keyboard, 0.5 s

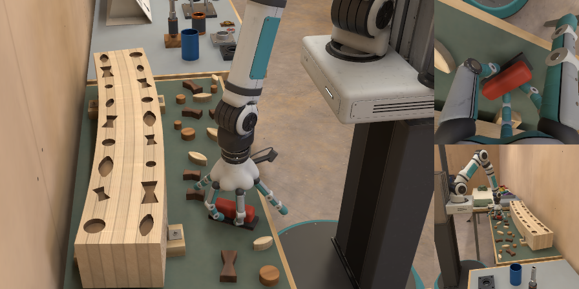R 39 795 917, 0 100 0, -41 0 -91, 51, tips 0 -33 146, 107 -35 134, 20 27 146, -20 27 146, -107 -35 134. Base. Camera 826, 0 56 83, 100 0 0

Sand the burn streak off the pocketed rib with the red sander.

> r40 index 3 -2 -3 little -3 -2 -3
